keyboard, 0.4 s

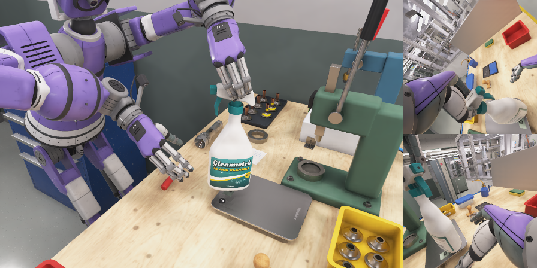R -45 411 574, 71 68 17, 23 0 -97, 96, tips 15 -13 123, 21 104 125, 4 106 125, -12 107 122. L 68 247 576, 34 94 1, -2 0 100, 18, tips 14 -30 124, 19 -63 126, 3 -63 125, -12 -63 121. Camera 555, 0 52 85, 100 0 0

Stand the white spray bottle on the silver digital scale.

L> d29 f3 s9 x15
